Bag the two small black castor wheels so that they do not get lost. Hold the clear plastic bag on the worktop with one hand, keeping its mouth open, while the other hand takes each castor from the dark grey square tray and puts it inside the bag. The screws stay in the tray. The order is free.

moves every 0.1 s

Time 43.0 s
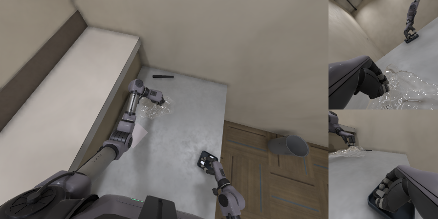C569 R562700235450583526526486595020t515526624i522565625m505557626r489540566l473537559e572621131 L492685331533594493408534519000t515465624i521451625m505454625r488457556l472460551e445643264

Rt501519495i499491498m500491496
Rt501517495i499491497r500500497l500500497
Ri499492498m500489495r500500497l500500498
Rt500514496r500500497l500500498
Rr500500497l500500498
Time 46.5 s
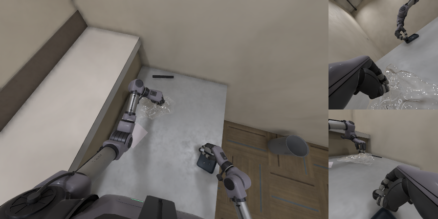C569 R561689254451585519501479598014t514529624i522561624m505556626r488543556l472540551e581629144 L492685331533594493408534519000t515465624i521451625m505454625r488457556l472460551e445643263

R493494542505483496500t501515496i500496499m500489494
R493494541505483496500
R494494541505483495500
R493494541505482495500
R493494540505483495500
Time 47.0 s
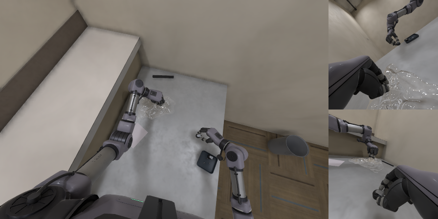C569 R557686279454588511464470588014t514529624i522561624m505556625r488543556l472540551e577646170 L492685331533594493408534519000t515465624i521451625m505454625r488457556l472460551e445643263

R491496538506484496500
R488500536508485497500
R485503533511486498500
R483505531512486499500
R483506529512487500500
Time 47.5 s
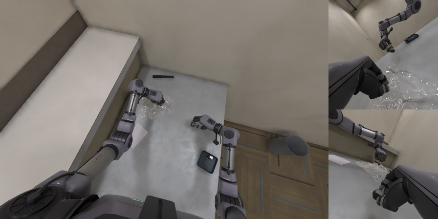C569 R549687298454588515440458568014t514529624i522561624m505556625r488543556l472540551e568653196 L492685331533594493408534519000t515465624i521451625m505454625r488457556l472460551e445643263

R483507529513488500500
R482507530513487500500
R482507530513487500500
R481507531512487501500
R477507531511487501500
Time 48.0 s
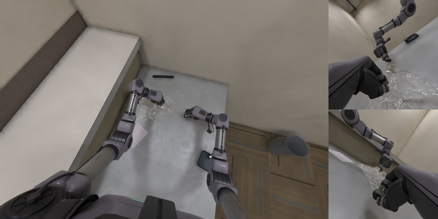C569 R538691315448582523427443539014t514529624i522561624m505556625r488543556l472540551e562652218 L492685331533594493408534519000t515465624i521451625m505454625r488457556l472460551e445643263

R470508532508487503500
R467508530504488505500
R478505519502493504500
R492502506
hold
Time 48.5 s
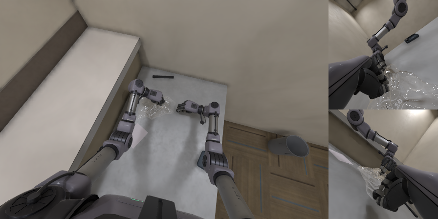C569 R527693325440578520426437525014t514529624i522561624m505556625r488543556l472540551e557644239 L492685331533594493408534519000t515465624i521451625m505454625r488457556l472460551e445643263

Rt501510497i500499499m500491495
hold
hold
Ri500498500
hold
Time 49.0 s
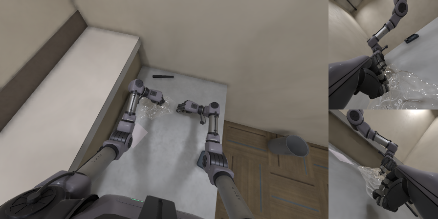C569 R527693325441578520426437525014t515529624i522561624m505556625r488543556l472540551e557644239 L492685331533594493408534519000t515465624i521451625m505454625r488457556l472460551e445643264

hold
hold
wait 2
R500500500500499500500
hold
R497500502 L500500501500500499500
